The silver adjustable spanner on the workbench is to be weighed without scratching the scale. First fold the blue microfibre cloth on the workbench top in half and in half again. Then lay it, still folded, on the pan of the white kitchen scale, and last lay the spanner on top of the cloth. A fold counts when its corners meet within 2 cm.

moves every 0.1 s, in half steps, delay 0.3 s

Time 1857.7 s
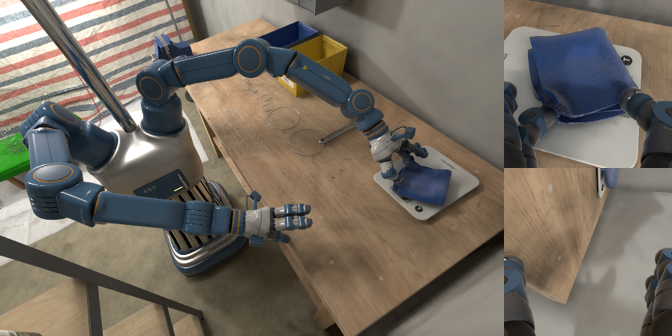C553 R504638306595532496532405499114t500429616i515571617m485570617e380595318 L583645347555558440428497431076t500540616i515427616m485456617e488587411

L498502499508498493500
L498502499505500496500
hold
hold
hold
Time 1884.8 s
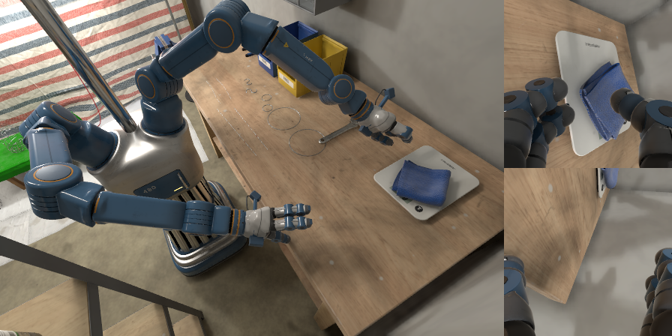C553 R504638306595532496532405499114t500429616i515571617m485570617e380595318 L580632366575559471527432432032t500531615i515475617m485477616e477561407

L479490500468484510500t500498500i500502500m500501500
L481492501470484509500t500502502i500498502m500496502
L484494501470484509500t500501501m500497501
L487494500469484511500
L491496500469484511500i500499500
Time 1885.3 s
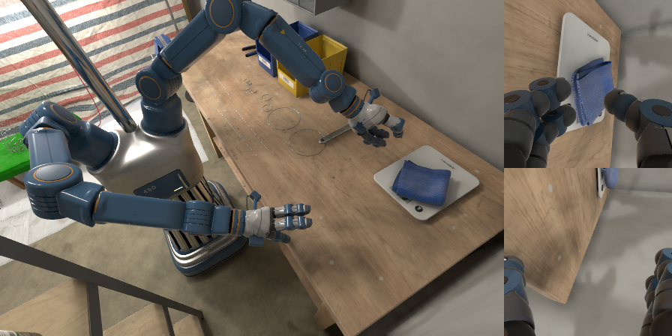C553 R504638306595532496532405499114t500429616i515571617m485570617e380595318 L574630366575556466542419460027t500526615i515476617m485477617e478559420

L494498499470482509500
L497500501469482511500
L500500500469484511500
L503504499469484511500
L504504500469482511500
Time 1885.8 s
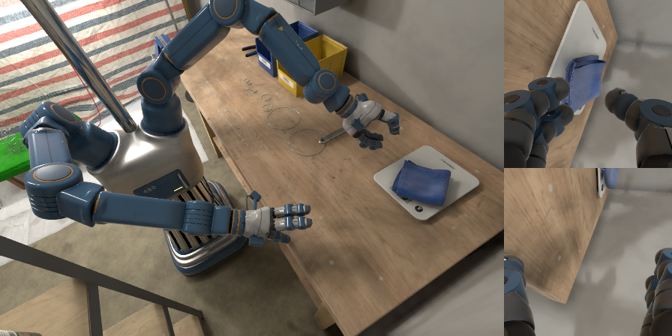C553 R504638306595532496532405499114t500429616i515571617m485570617e380595318 L572629366576553463555417492030t500527616i515475617m485475617e479561429

L505504498469482511500
L505504498471484512500
L506504501471484512500
L506504501469484511500
L505504498469482511500
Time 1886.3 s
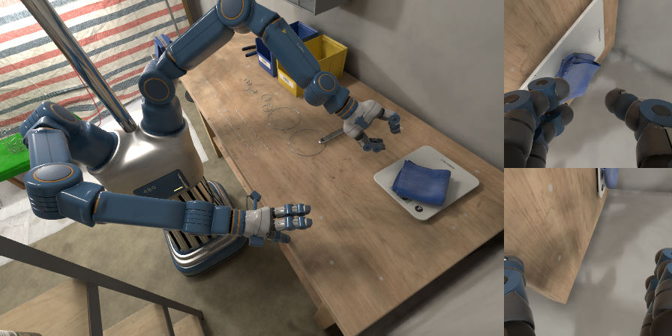C553 R504638306595532496532405499114t500429616i515571617m485570617e380595318 L573631365576551460562426525030t500527616i515475617m485474617e482567434

L505504498470482509500
L504506497470484509500
L505506498471484512500
L507504499471482512500
L504504500469482511500
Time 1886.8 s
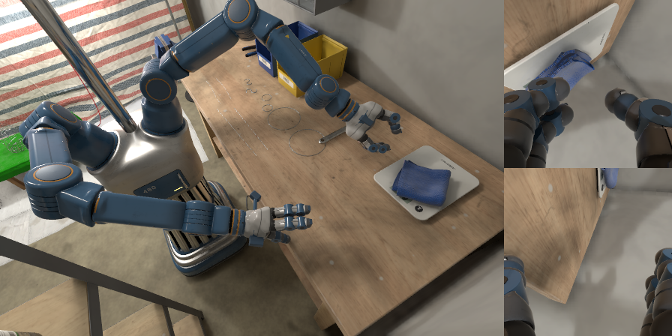C553 R504638306595532496532405499114t500429616i515571617m485570617e380595318 L574632365578547459562443554030t500527616i515475617m485474617e485575440

L504504500469484511500
L505504498469484511500
L505504498469482511500
L505504498471482512500
L506506501472484510500
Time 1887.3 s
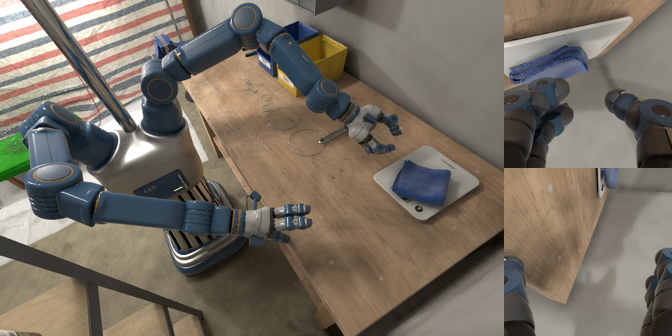C553 R504638306595532496532405499114t500429616i515571617m485570617e380595318 L576633365580544459557469576030t500527616i515475617m485474617e487583443

L504510500472484510500
L503524499477488508500
L503534499484492505500
L503538499492494503500
L500534500497498501500
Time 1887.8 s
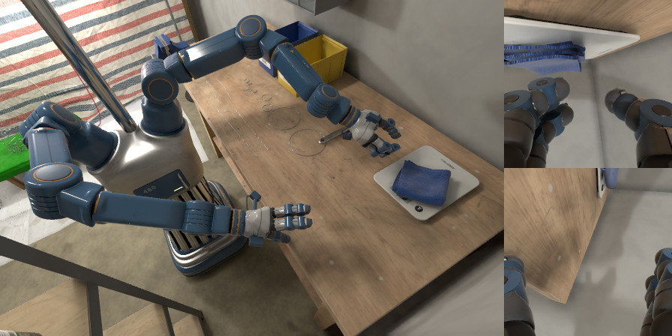C553 R504638306595532496532405499114t500429616i515571617m485570617e380595318 L578637364581542460546496589030t500527616i515475617m485474617e488593445

L498520499
hold
hold
hold
L503500504500506500500
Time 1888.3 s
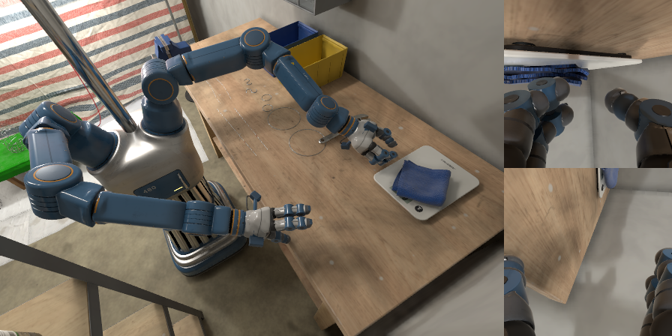C553 R504638306595532496532405499114t500429616i515571617m485570617e380595318 L578644364582541460544500590030t500527616i515475617m485474617e489599445

L506500505500516500500
L511502508500524500500
L513502509500530500500
L513502509500532500500
L516500508498534499500
L517498511498532499500
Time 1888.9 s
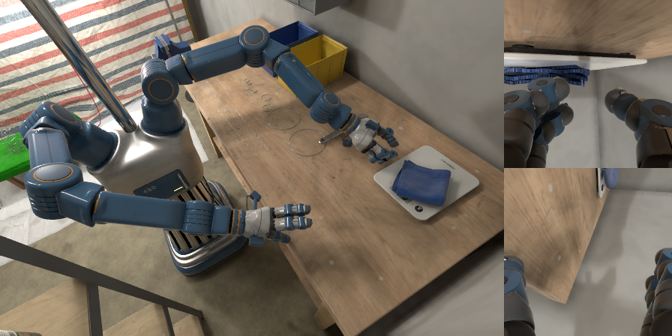C553 R504638306595532496532405499114t500429616i515571617m485570617e380595318 L580644365576541449556500583030t500527616i515475617m485474617e488597447

L513498509500528500500e505478460
L510498507500522500500e506488463
L507498504500516500500
L504500502500508500500
L500500500
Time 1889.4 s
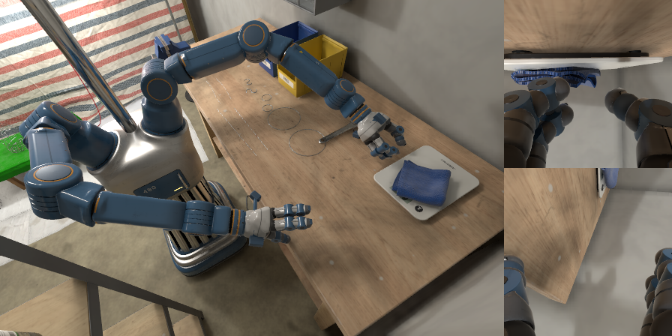C553 R504638306595532496532405499114t500429616i515571617m485570617e380595318 L584644368559541430577500564030t500527616i515474617m485474617e489592439

hold
L499498502500500500500
hold
L500496500
L500478500
L497458501503500499500
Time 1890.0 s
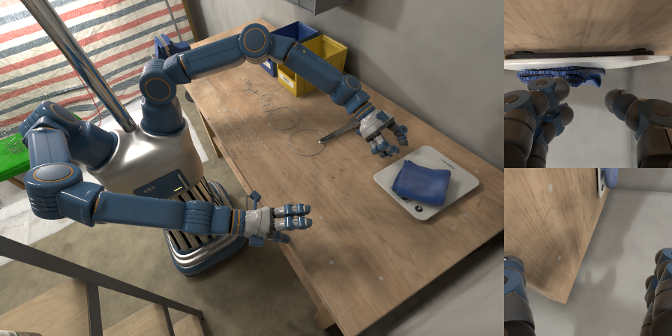C553 R504638306595532496532405499114t500429616i515571617m485570617e380595318 L584644368555541427580500560030t500527616i515474617m485474617e490592437

L493452501510504494500
L488458501521508486500
L487472500525508482500
L485484499528508481500
L485492499528508481500
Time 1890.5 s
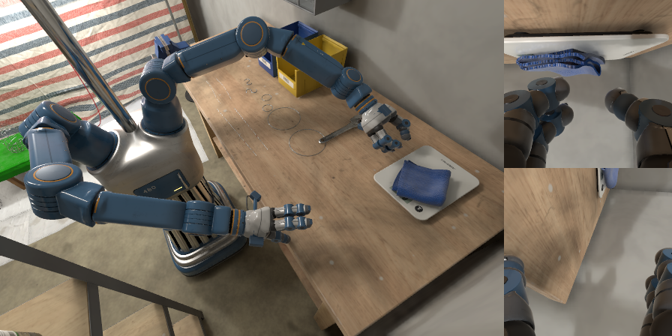C553 R504638306595532496532405499114t500429616i515571617m485570617e380595318 L584636368555543428581494558030t500527616i515474617m485474617e488583436

L485494499528510481500e486464488
L484496501528510481500e487464486
L482494500528508481500
L484494501528508481500
L485492499528508481500
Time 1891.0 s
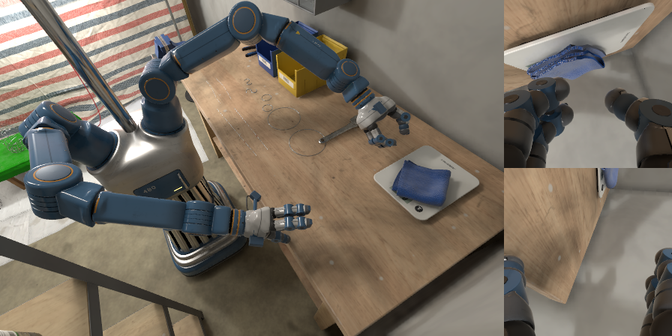C553 R504638306595532496532405499114t500429616i515571617m485570617e380595318 L580633368557550436582465545030t500527616i515474617m485474617e485573434

L485494499528508481500
L484494501528508481500
L484494501528510481500
L484494501528510481500
L484494501528508481500
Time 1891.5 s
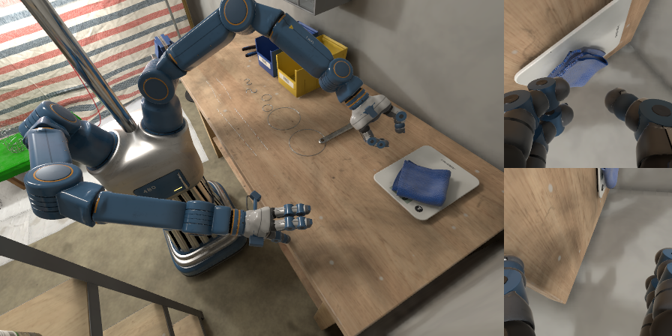C553 R504638306595532496532405499114t500429616i515571617m485570617e380595318 L575631368563555445576440526030t500527616i515474617m485474617e481565432

L483494498528508481500
L485494499528508481500e489482490
L487496500528508481500
L489498499530510482500
L492498494529510484500
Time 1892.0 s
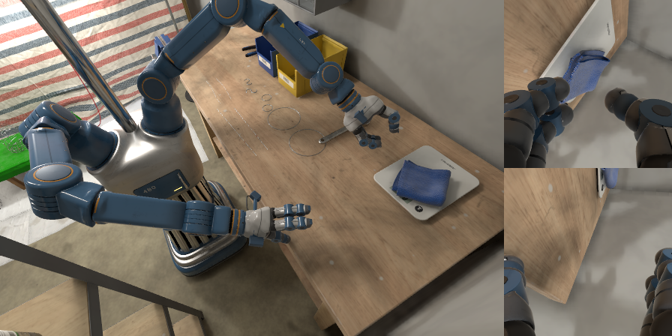C553 R504638306595532496532405499114t500429616i515571617m485570617e380595318 L571630367569556454564423502030t500527616i515474617m485474617e478559429

L496498491529510484500
L498498490529512484500
L504500488530514486500
L507502486531512489500
L509502482531512489500
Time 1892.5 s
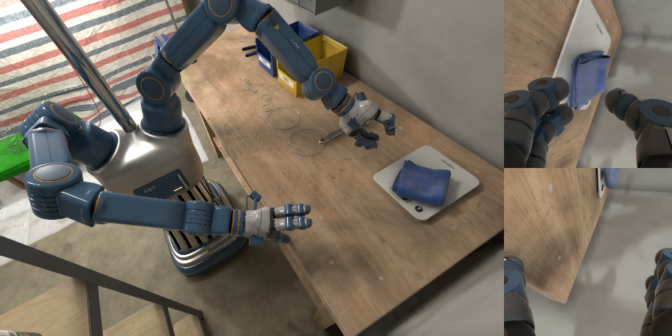C553 R504638306595532496532405499114t500429616i515571617m485570617e380595318 L569629366574556463549417474030t500527616i515474617m485474617e476556423

L509504482531514489500
L513504484531514489500
L515504481531514489500
L514504478531514489500
L515504481530514491500
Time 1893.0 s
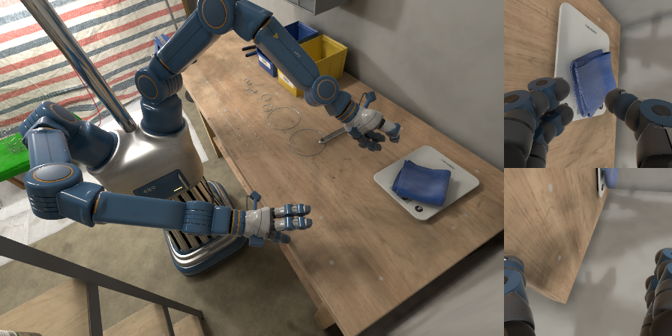C553 R504638306595532496532405499114t500429616i515571617m485570617e380595318 L572630362576557470535424445030t500527616i515474617m485474617e474556408

L516504483530514491500
L515504481531514489500
L515504481531514489500
L515502481531514489500
L515502481531512489500
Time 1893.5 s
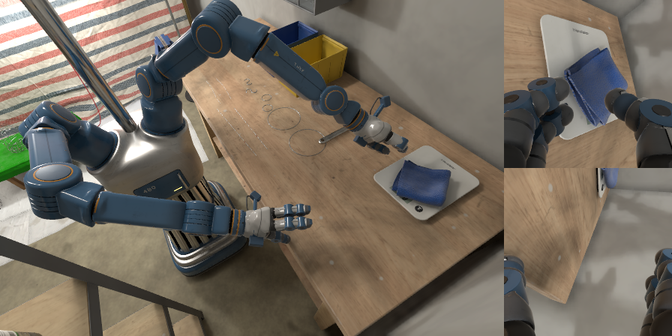C553 R504638306595532496532405499114t500429616i515571617m485570617e380595318 L576631356578558476519441422030t500527616i515474617m485474617e471562391

L513504480531514489500
L513504480531514489500
L516504483531514489500
L515504481530514491500
L515504481530514491500
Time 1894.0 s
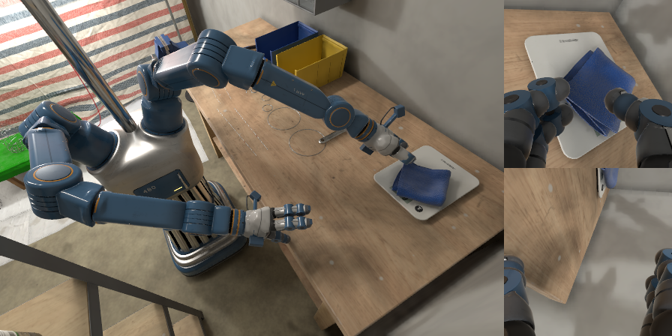C553 R504638306595532496532405499114t500429616i515571617m485570617e380595318 L580632350581556482502466406030t500527616i515474617m485474617e467572377

L515504481531514489500
L514504482531514489500
L514504482531514489500
L516504482531514489500
L516504483528512490500
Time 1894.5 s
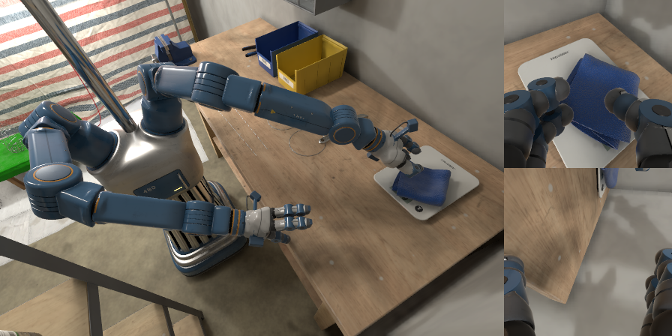C553 R504638306595532496532405499114t500429616i515571617m485570617e380595318 L584634345584553486487495401030t500527616i515474617m485474617e467584370

L513504484524512492500
L508502489519510494500
L505500494512506495500
L503498495506502497500
hold
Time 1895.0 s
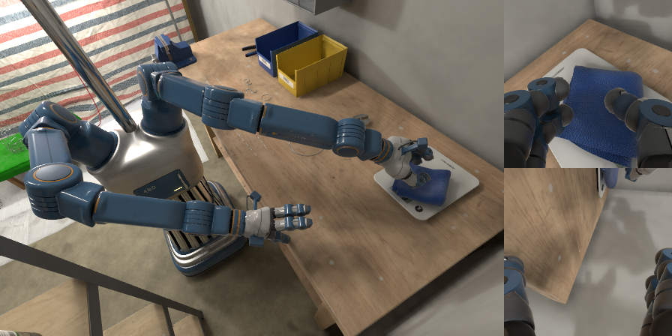C553 R504638306595532496532405499114t500429616i515571617m485570617e380595318 L588635340586549489476522405030t500527616i515474617m485474617e469595369

hold
hold
L501514503
L501530503498502499500
L501536503
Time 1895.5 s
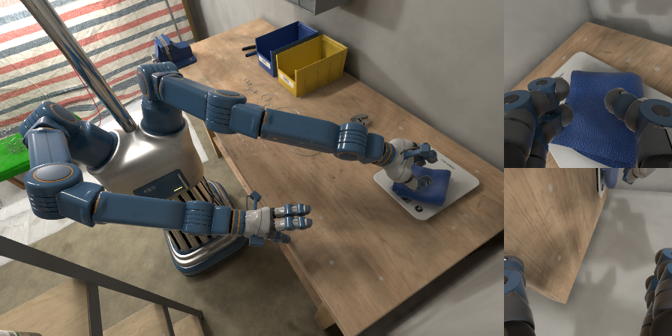C553 R504638306595532496532405499114t500429616i515571617m485570617e380595318 L589635339587548490475526407030t500527616i515474617m485474617e469597369

L502532501
L500526500
L499520502
L500516500
L500512500
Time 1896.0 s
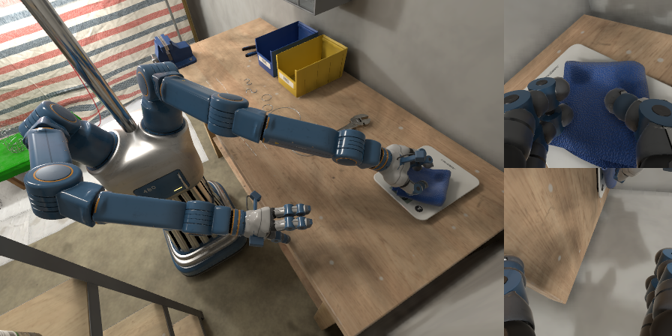C553 R504638306595532496532405499114t500429616i515571617m485570617e380595318 L589643339587548489474526407030t500527616i515474617m485474617e470602370

L499508502
L499504502
hold
Lm499500500
hold
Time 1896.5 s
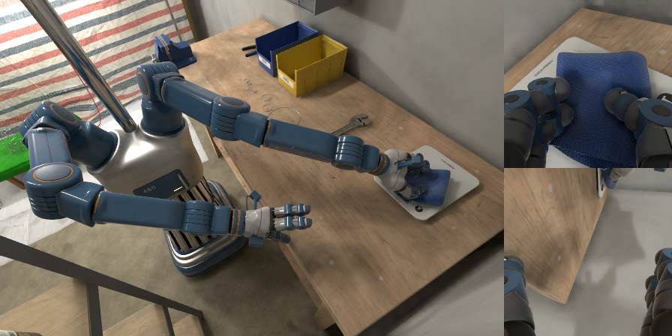C553 R504638306595532496532405499114t500429616i515571617m485570617e380595318 L589646339587547489474526407030t500527616i515474617m485474617e470604370

hold
hold
L503504504500504500500
L502504505500508500500
L503504508500510500500m499500500
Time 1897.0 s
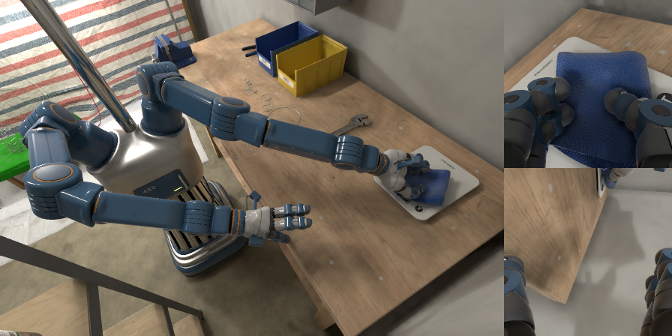C553 R504638306595532496532405499114t500429616i515571617m485570617e380595318 L589646339587547489474526407030t500527616i515474617m485474617e470604370

L502504510501512498500
L502506513501514498500m498500500
L503506511500514500500
L504506509502514501500
L503504506502514501500t500501500
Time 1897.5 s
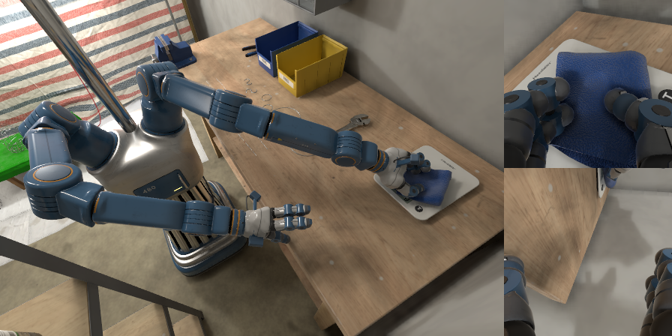C553 R504638306595532496532405499114t500429616i515571617m485570617e380595318 L590646341587546481467526409029t500527616i515474617m485475617e473596374

L503502506500514500500
L503502506500510500500m499499501
L501502503501506498500
L500502500
hold
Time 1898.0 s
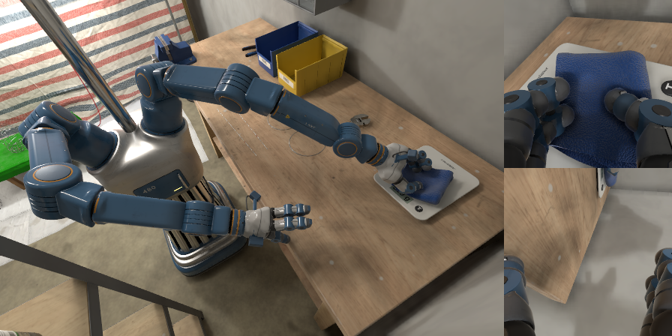C553 R504638306595532496532405499114t500429616i515571617m485570617e380595318 L591646342584546471456526414030t500527616i515474617m485475617e479590385

Lm499499500
L499504502
L500504504499504502500
L502504505499508502500
L501506507500510500500
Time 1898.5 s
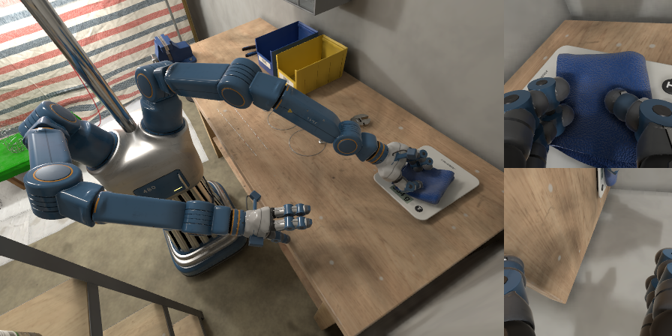C553 R504638306595532496532405499114t500429616i515571617m485570617e380595318 L591646342584545470455527415030t500527616i515474617m485475618e480590386

L503504508501512498500
L503506506500516500500
L505504507500516500500m499498500
L504504509501516498500
L504502509501516498500
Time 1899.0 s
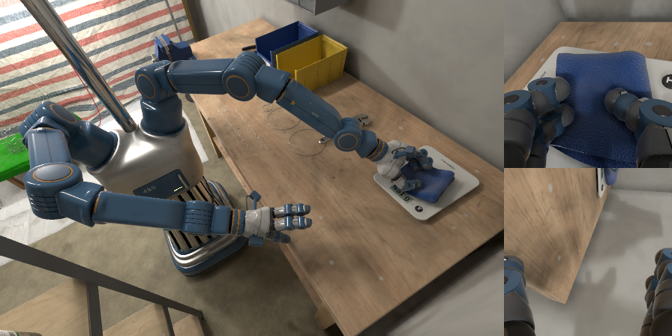C553 R504638306595532496532405499114t500429616i515571617m485570617e380595318 L591647343581545463448526418030t500527616i515474617m485475617e485590396

L504502509498516499500m499498501
L504502509498514499500
L505502507499512497500
L504502505501510498500t500500501
L503502504500506500500
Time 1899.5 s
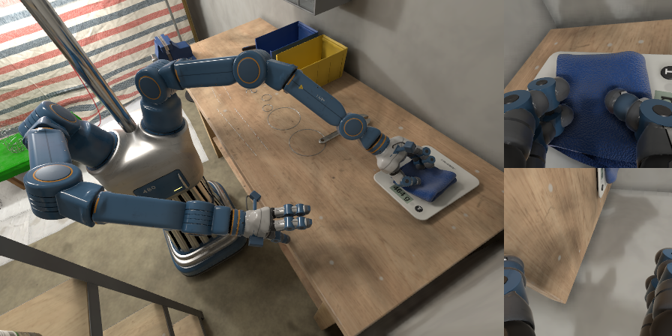C553 R504638306595532496532405499114t500429616i515571617m485570617e380595318 L592646345576544452438526426030t500527616i515474617m485474617e489594409

hold
Lm499500500
hold
hold
L501494503
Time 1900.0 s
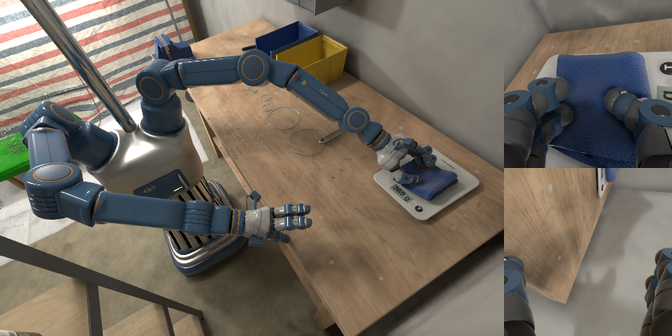C553 R504638306595532496532405499114t500429616i515571617m485570617e380595318 L593646346573543447434526429030t500527616i515474617m485474618e490597411

L502482501503502499500t500500499
L500470500
L498460499
L498458499m501501500
L500462500
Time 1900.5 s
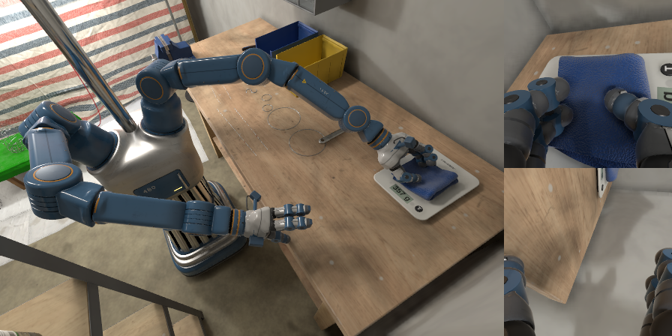C553 R504638306595532496532405499114t500429616i515571617m485570617e380595318 L593644346573543447434527430030t500527616i515474617m484474617e489594411

L500478500
hold
L500498500
hold
L496496503
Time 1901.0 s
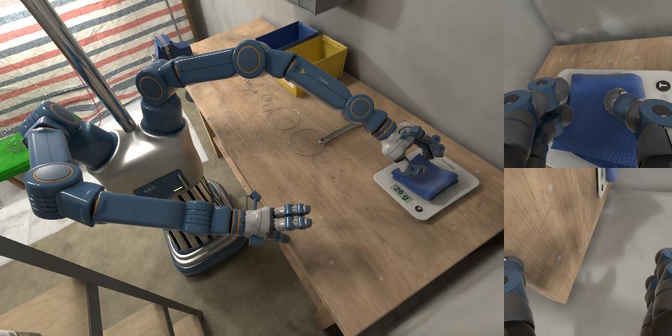C553 R504638306595532496532405499114t500429616i515571617m485570617e380595318 L593636346573543447434527430030t500527616i515474617m485475617e488589410

L483488511499498502500
L468478517496496503500
L467480519487492507500
L476486519479486514500
L488494519475482516500
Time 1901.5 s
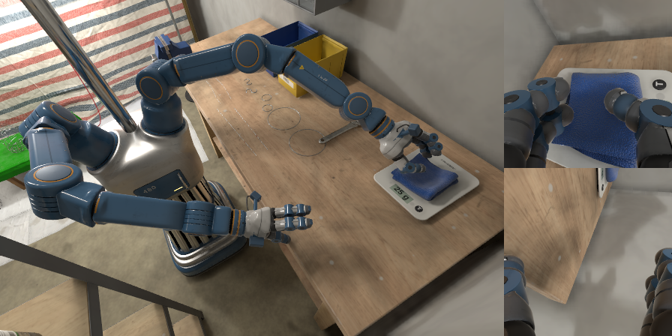C553 R504638306595532496532405499114t500429616i515571617m485570617e380595318 L589633348574543448435526429030t500527616i515474617m485475617e488582415

L493496514475480516500
L493496514475480518500
L493496514475480518500
L494498515475480518500
L493498512473482517500
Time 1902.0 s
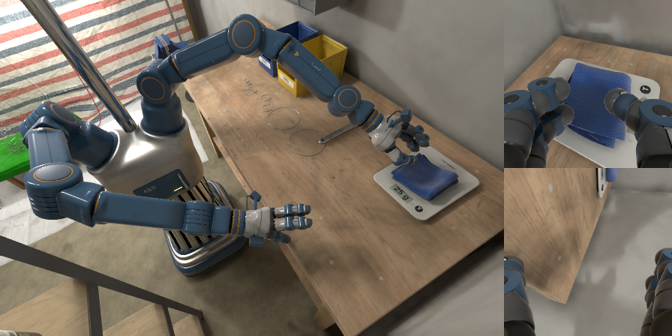C553 R504638306595532496532405499114t500429616i515571617m485570617e380595318 L585631352576543451446500416030t500527616i515474617m485475617e487577421

L493498514474482516500
L493498517475480516500
L493496514475480516500
L492496511475482518500
L493496514475482518500
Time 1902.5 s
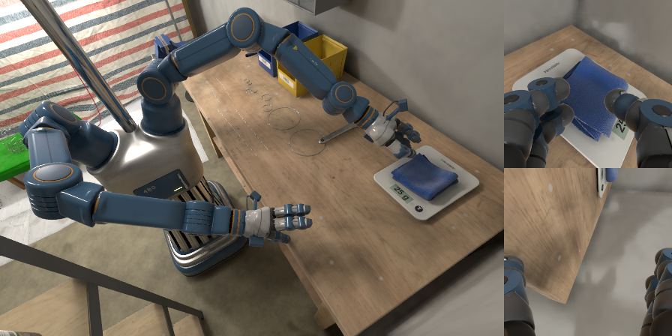C553 R504638306595532496532405499114t500429616i515571617m485570617e380595318 L584631356577544454464471411030t500527616i515474617m485475617e486575425

L494496515474480516500e500502521
L493498514474480516500e500502521
L494498515475480518500e498498517
L493496512475482518500
L493498514475482516500
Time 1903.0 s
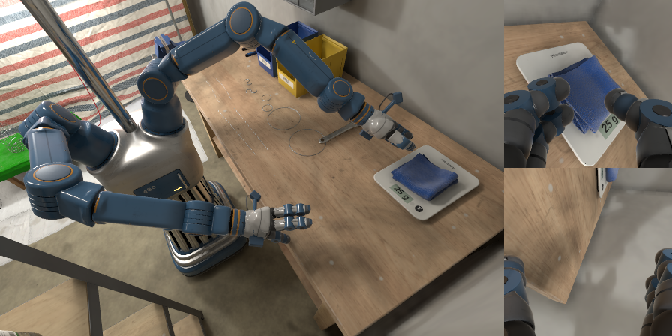C553 R504638306595532496532405499114t500429616i515571617m485570617e380595318 L582630360578545458487445417030t500527616i515474617m485475617e486574430

L493496514475480516500
L494496515475480518500
L493496512473482517500
L493498514474480516500
L494498515475480516500
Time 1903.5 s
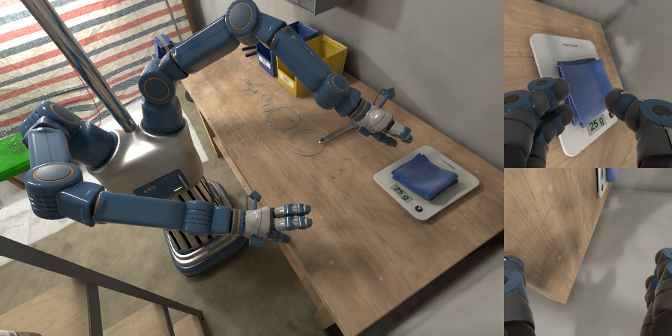C553 R504638306595532496532405499114t500429616i515571617m485570617e380595318 L580630363578549461512427433030t500527616i515474617m485475617e485573433

L494496515475482516500
L493496512475482516500
L493498512473480517500
L496500512473480517500
L500500509472482515500e502512517
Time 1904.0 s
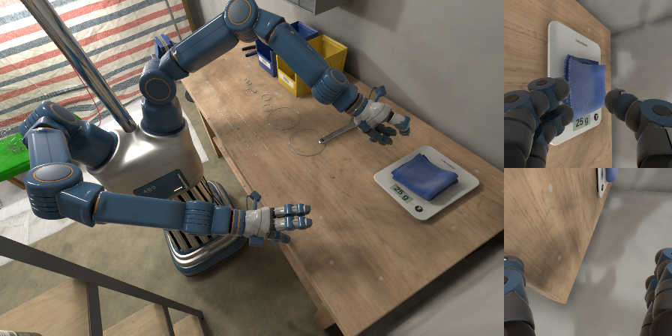C553 R504638306595532496532405499114t500429616i515571617m485570617e380595318 L578629367577552463535417456030t500527616i515474617m485475617e484573437

L503500508473482513500e504518518
L503500506473482513500
L504502505470482514500
L505502503471482512500
L507504504471482512500
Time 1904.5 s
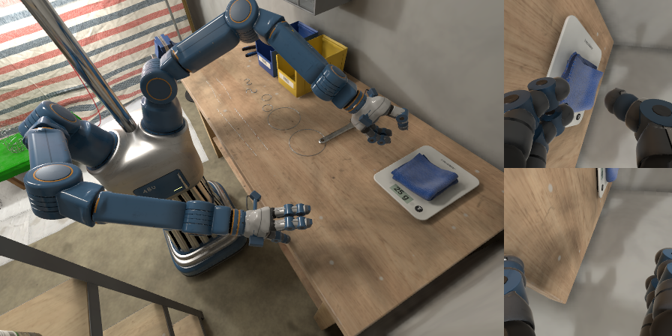C553 R504638306595532496532405499114t500429616i515571617m485570617e380595318 L579629369576553463552416487030t500527616i515474617m485475617e485576441

L508504502469484511500
L509504500469484511500
L509504500470482509500
L509504500470482509500
L509504500469482511500
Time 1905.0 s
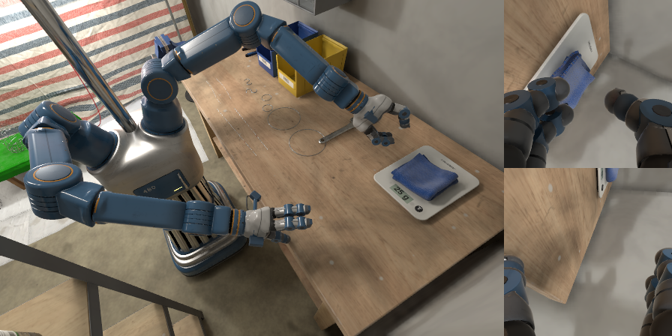C553 R504638306595532496532405499114t500429616i515571617m485570617e380595318 L581630370577551460561423519030t500527616i515474617m485475617e486582444

L509504500469482511500e504534509
L509504500471482512500e505538507
L508504502471482512500
L509504500470482509500
L509504500470482509500
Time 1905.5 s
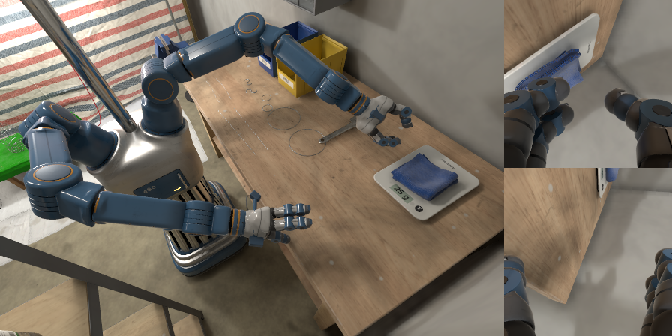C553 R504638306595532496532405499114t500429616i515571617m485570617e380595318 L583632370578548460562440550030t500527616i515474617m485475617e488591446

L509504500469484511500
L509504500469484511500
L509504500470482509500
L507504499470482509500
L507506499469482511500
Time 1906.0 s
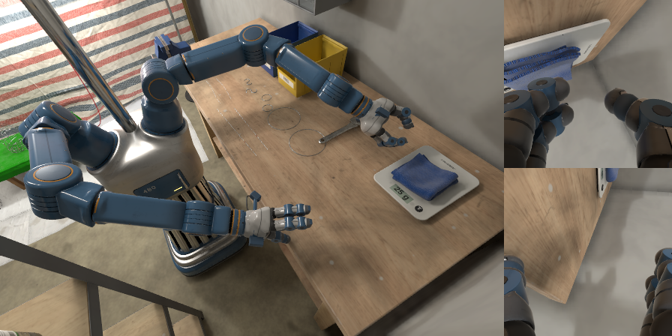C553 R504638306595532496532405499114t500429616i515571617m485570617e380595318 L586633370580544460557464574030t500527616i515474617m485475617e489599447

L508508502471482512500
L509510500472484510500
L507522499477486508500
L504534500484490505500e500546491
L502538501
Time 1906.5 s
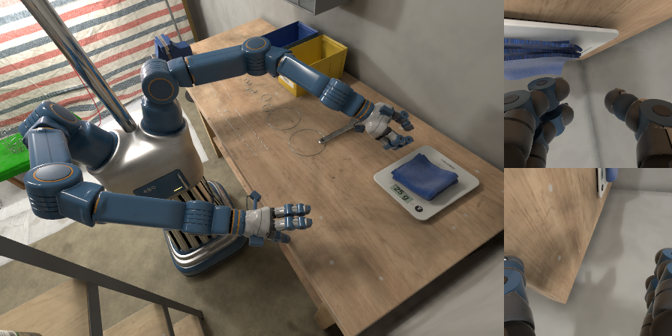C553 R504638306595532496532405499114t500429616i515571617m485570617e380595318 L588635370582542462545492589030t500527616i515474617m485475617e489608446

L499534502497498501500
L500518500
hold
hold
L499500502
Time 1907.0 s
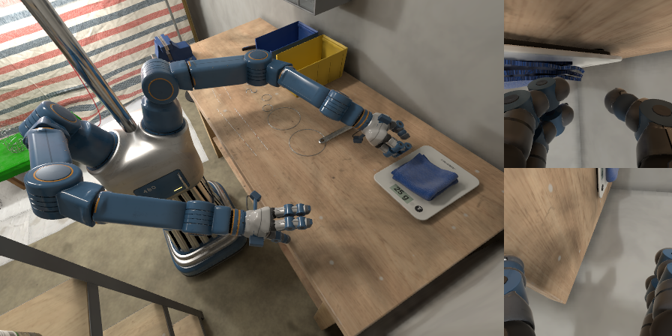C553 R504638306595532496532405499114t500429616i515571617m485570617e380595318 L589643369583541463541500591030t500527616i515474617m485475617e489616444

L499500502500502500500
L501500503500508500500
L504500505500514500500
L508502506500520500500
L511502506500524500500
L510502507500524500500e505460494
